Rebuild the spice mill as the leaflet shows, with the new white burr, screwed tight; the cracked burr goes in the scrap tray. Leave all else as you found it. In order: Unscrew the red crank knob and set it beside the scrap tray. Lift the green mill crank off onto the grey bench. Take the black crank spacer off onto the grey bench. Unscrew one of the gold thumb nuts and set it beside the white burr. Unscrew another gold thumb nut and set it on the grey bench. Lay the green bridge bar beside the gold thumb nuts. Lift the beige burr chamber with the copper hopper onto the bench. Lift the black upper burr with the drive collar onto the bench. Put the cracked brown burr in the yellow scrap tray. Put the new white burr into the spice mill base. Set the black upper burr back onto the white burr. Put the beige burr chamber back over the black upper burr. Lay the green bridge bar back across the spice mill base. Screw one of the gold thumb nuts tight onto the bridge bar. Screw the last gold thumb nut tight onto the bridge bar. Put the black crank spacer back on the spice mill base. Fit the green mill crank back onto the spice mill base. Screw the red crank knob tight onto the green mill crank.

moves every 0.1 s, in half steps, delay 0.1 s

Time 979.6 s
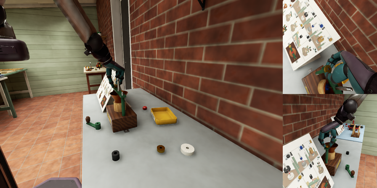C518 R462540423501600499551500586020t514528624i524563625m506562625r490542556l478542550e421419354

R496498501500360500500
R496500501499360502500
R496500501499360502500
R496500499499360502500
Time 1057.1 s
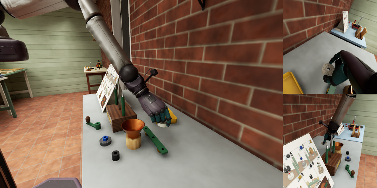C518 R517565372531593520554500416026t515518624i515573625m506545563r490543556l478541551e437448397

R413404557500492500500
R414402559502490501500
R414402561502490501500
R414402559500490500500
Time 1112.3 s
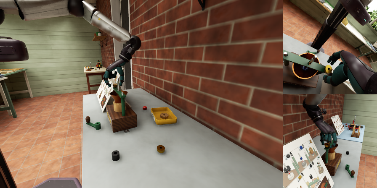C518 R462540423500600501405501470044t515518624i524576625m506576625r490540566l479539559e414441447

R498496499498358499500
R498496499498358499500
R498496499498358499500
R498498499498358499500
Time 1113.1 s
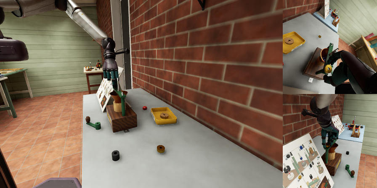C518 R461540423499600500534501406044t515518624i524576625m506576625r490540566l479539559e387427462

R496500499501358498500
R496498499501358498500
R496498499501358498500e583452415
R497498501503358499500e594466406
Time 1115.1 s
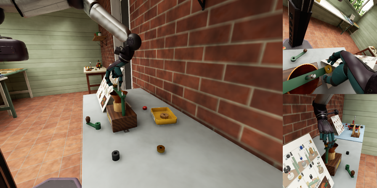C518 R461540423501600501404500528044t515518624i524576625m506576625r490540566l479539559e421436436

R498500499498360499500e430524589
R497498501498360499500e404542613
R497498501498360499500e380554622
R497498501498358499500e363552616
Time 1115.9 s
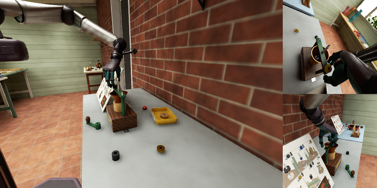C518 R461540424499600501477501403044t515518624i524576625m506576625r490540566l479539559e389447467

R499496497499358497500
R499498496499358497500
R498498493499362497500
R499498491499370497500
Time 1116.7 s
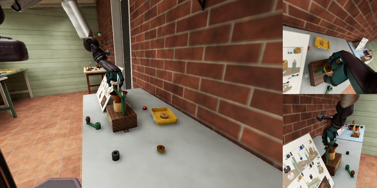C518 R461541422498600498596501472040t515519624i524574625m506574625r490540566l479539559e396412447

Rt500507500i499490500m500490500
R500496500503496499500t501503499i499500500m500500499
Rt501511496i499497498m500497497r500501498l500501498
Rt502519494i499495497m499494496r500500497l501500497
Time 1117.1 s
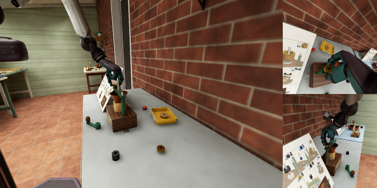C518 R461540423500600500599500488024t515526625i524565626m506564626r490540566l479539559e402407437

R498498499i499493498
R498498499500506500500t502518495i499491498m500490497r500500497l501501497
R499498497500534500500r500500497l501501498
R499500496500566500500l500500498
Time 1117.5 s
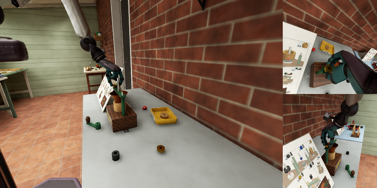C518 R461540423500600500599500487022t514528624i524565625m506565625r490540563l479539556e402408437

R497500495500594500500r500501497l500500498
R498500499500610500500
R499496504501618498500e351714655
R500496506501628498500t501519494m499494498r500501497l500501498
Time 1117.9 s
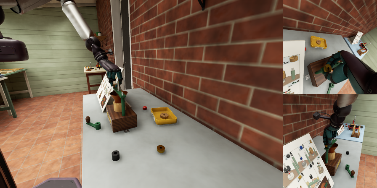C518 R461540423499600500584501445021t516528624i524565625m507562624r490541559l479540554e384423461

R501496503498636499500
R500498500498640499500
R501498498497642501500
R501498498497644501500m500491497r500501499l500501499
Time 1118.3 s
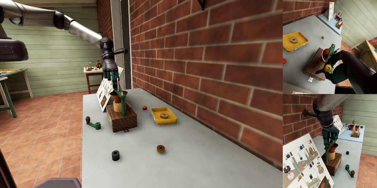C518 R461540424500600501524501403021t513529624i524565625m506564625r490542557l478541552e375452473

R501498496499644502500
R499498496499644502500
R499498496501644503500
R499498496501644503500t503517495i498490497
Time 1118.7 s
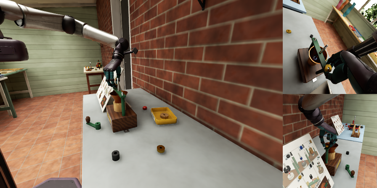C518 R461540424501600500445500416021t514529624i524566625m506564625r490543556l478542551e392458466

R500498494502644501500
R498498493502644501500e589468423
R498498493504644501500e576450423
R497498495504644501500
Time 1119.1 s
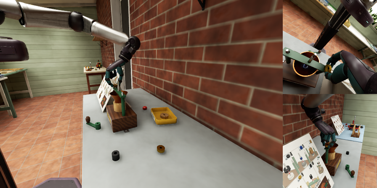C518 R462540424501600499401501483021t515528624i524565625m506563625r490543556l478542551e409456455

R497498495504644501500
R495498494502644501500
R495498496502644501500
R495498496502644501500
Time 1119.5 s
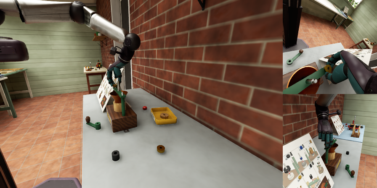C518 R462540423501600500420501561021t514528624i524565625m506563625r490543556l478542551e417448445

R495498496502646501500e482446503
R494498498502646501500
R494498498502644501500
R494498498502644501500
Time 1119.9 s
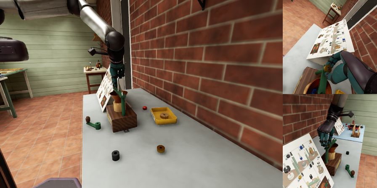C518 R462540423501600500491500600021t514528624i524564625m506563625r490543556l478542551e415439445

R494498498500644500500t504520494i499492498m500494497e433446540
R494498500500644500500
R494498500500644500500e408454553
R494498500500644500500
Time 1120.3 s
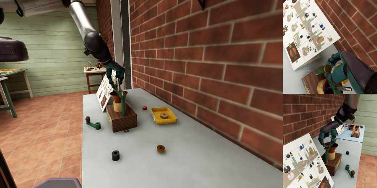C518 R462540423500600500566500575021t514528624i524564625m506562625r490543556l478542551e406430450

R496498501500644500500e407458542
R496498501500644500500
R496498501500644500500t505519494
R497498501500644500500
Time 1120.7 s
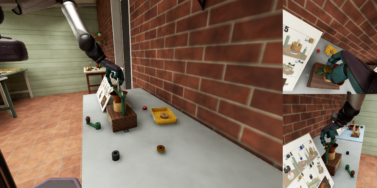C518 R462540423500600500600500502021t513528624i524564625m506563625r490543556l478542551e392422457

R497498501500644500500
R497498501500644500500t506520494i498493498e514504494
R497498501499644502500
R497498501499644502500
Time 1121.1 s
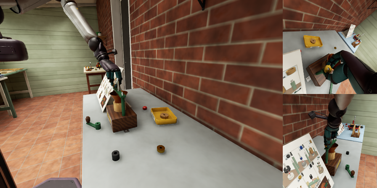C518 R461540423501600500570500428021t513527624i524564625m506563625r490543556l478542551e388419457

R498498499501644503500
R498498499501644503500
R501498498501644503500
R501498498501644503500
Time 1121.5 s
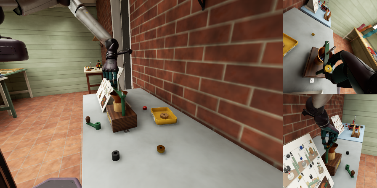C518 R461540423501600500494500400021t514528624i523565625m506563625r490543556l478542551e397426455

R501498496501642503500
R499498496501642503500t504518495i499490497
R499498496503640503500
R499498496503620503500
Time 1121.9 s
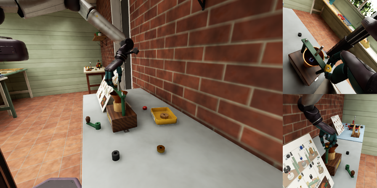C518 R461540424501600499423501436021t515529624i523565625m506563625r490543556l478542551e411434447

R498498493503598503500
R496500492501580503500e519526485
R496500492499572502500t503515496i499492498m500494498e492564533
R495498494500554500500t501506498i499497499m500498499e481580553
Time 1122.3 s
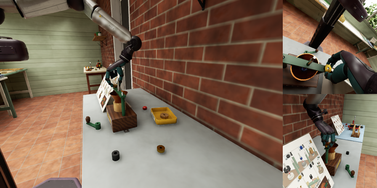C518 R462540424500600500400500493021t515528624i524565625m506563624r490543556l478542551e419436439

R495498494500536500500t501500500i500501500m500501500e481574547
Rt501498500i500504500m500503500
Rt501496500i500506500m500505500
Rt502491500i500511500m500512500r500498503l500499501
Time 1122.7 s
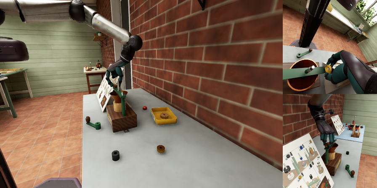C518 R462540423500600500402500518025t514526624i524566625m506565625r490543556l478542551e416447447

Rt501490499i500508500r500498506l501498505
Rt500494500m500507501r500499505l500498504
R498498499t500499500r500499503l501499506
R498498499500480500500r500500502
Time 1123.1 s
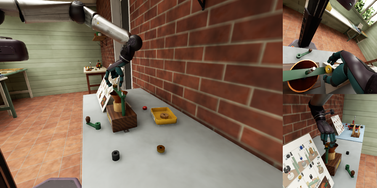C518 R461540423500600500402500518045t515517624i524576625m506576625r490541561l478540554e416448447

R498500499500436500500t500501500r500500502l501499504
R498500499500394500500r500500502l500500502e455520549
R498500499500370500500r500500502
R498498499500360500500r500500502l500500501
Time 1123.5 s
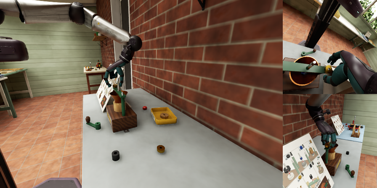C518 R461541423500600500400500490044t515518624i524576625m506576626r490541563l479539559e413449450

R498496499500358500500r500500502e403498575
R498496499498356499500
R498496499498356499500
R499496497498356499500
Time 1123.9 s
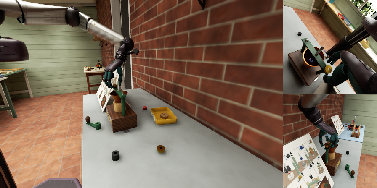C518 R461541423500600501438501422044t515518624i524576625m506576626r490540565l479539560e399449462

R499496497498356499500
R499498497498356499500
R499498497499356497500
R499498497499358497500
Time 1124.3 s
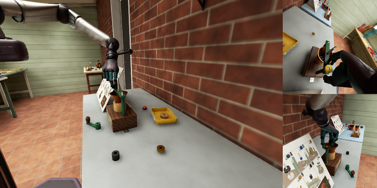C518 R461541423499600501515501401044t515518624i524576625m506576626r490540566l479539560e382442469

R497498495499358497500
R497500495499358497500
R499498496499356497500
R500496500501358496500e643388310
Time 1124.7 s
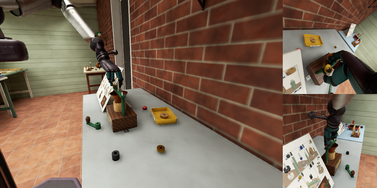C518 R461541423498600500582501443044t515518624i524576625m506576626r490540566l479539560e386422460

R500492506503364497500
R498492508505372497500
R496492505506382500500e587470328
R496494501506390500500e571484340
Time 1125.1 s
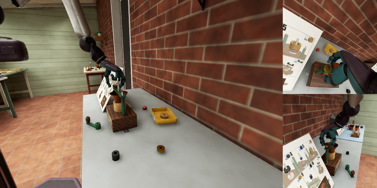C518 R461541423500600498598501518044t515518624i524576625m506576626r490540566l479539560e407407431

R497496501504394499500
R500496500503396499500e541512410
R501498498502398501500e530524463
R497498497501390503500
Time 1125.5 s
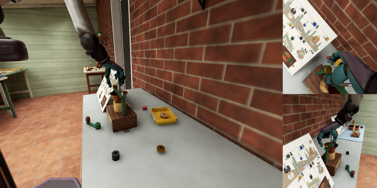C518 R461540424501600499569500573044t515518624i524576625m506576626r490540566l479539560e417406409

R495500496501378503500
R494500494499368502500
R494500494499362502500
R494500494497358501500
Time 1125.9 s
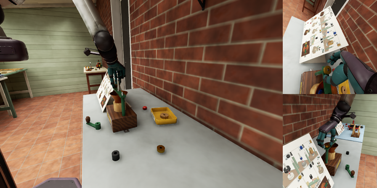C518 R462540424502600501508499600044t515518624i524576625m506576626r490540566l479539560e422412408

R495500494497356501500
R497498497497356501500
R499498496497358501500
R499498497497358501500e495562584
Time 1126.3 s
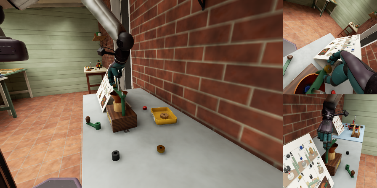C518 R461541423502600501433501574044t515518624i524576625m506576626r490540566l479539560e426422414

R499500497497358501500e471566619
R497500501497358501500e445570648
R497498503497358501500e421570660
R497496503499356502500e397570661
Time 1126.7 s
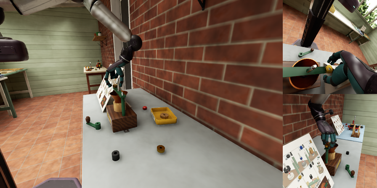C518 R462541422501600501400501502044t515518624i524576625m506576626r490540566l479539560e422432431

R497496501499356502500e376572654
R497496501498356499500e360566641
R499496502498356499500e352554619
R499494502499356497500e353540596
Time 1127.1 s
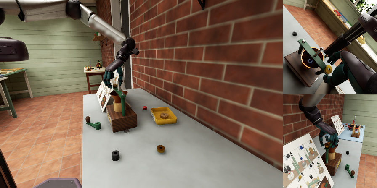C518 R461541423500600501430501428044t515518624i524576625m506576626r490540566l479539560e404443457

R500494500499356497500e362516572
R501496498499356497500e377498552
R501496498499356497500
R499496496499358497500
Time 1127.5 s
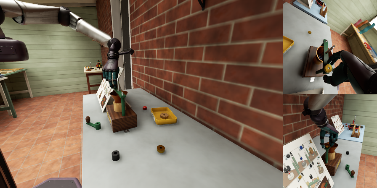C518 R461541424499600501506501400044t515518624i524576625m506576626r490540566l479539560e382446470

R498498493499360497500
R498500493499366497500
R498500493499376497500
R498496499499386496500t500503500i500497500m500496500
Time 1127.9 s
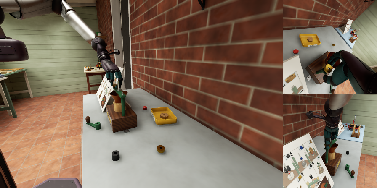C518 R461541423498600500576502435044t515518624i524576625m506576626r490540566l479539560e381428465

R501492504502412494500t500512500i500488500m500488500
R500490506504444495500m500488500
R500492506t500511500i500488500m500487500
R497496501503490499500t500504500i500495500m500494500
